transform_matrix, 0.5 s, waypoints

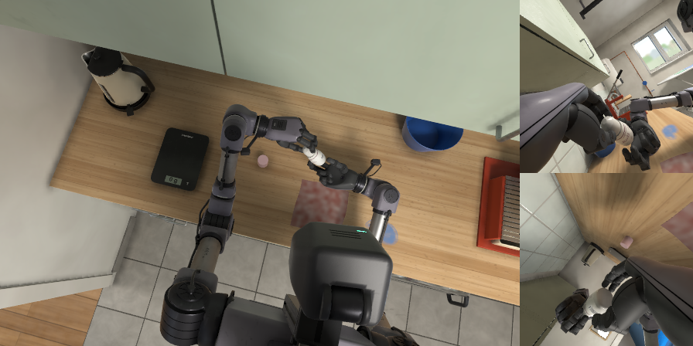R 511 -11 1111, 6 70 71, 6 71 -71, 49, tips 15 14 124, 23 78 126, 5 78 125, -12 42 59, -27 39 53. L 516 45 1165, -6 -70 -71, -11 71 -69, 19, tips 15 -31 123, 22 -66 125, 5 -63 125, -11 -40 58, -27 -38 54. Base. Camera 187 104 2094, 24 6 -97, 24 -97 0
right matrix: 0.996 0.064 0.065 0.511 -0.091 0.706 0.702 -0.011 -0.001 -0.705 0.709 1.111; gripper: 0.049; thumb: 0.015 0.014 0.124; index: 0.023 0.078 0.126; middle: 0.005 0.078 0.125; ring: -0.012 0.042 0.059; little: -0.027 0.039 0.053
left matrix: -0.992 -0.111 -0.058 0.516 -0.039 0.713 -0.700 0.045 0.119 -0.693 -0.711 1.165; gripper: 0.019; thumb: 0.015 -0.031 0.123; index: 0.022 -0.066 0.125; middle: 0.005 -0.063 0.125; ring: -0.011 -0.040 0.058; little: -0.027 -0.038 0.054
base: 0.000 0.000 0.000

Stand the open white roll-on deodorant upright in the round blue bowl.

right matrix: 0.996 0.063 0.064 0.459 -0.090 0.707 0.701 -0.052 -0.001 -0.704 0.710 1.123; gripper: 0.080; thumb: 0.015 -0.001 0.124; index: 0.025 0.094 0.125; middle: 0.005 0.094 0.125; ring: -0.012 0.041 0.065; little: -0.027 0.038 0.058
left matrix: -0.919 -0.392 0.043 0.574 -0.350 0.759 -0.549 0.088 0.182 -0.519 -0.835 1.157; gripper: 0.005; thumb: 0.020 -0.064 0.108; index: 0.020 -0.047 0.119; middle: 0.005 -0.046 0.117; ring: -0.012 -0.043 0.056; little: -0.027 -0.039 0.051
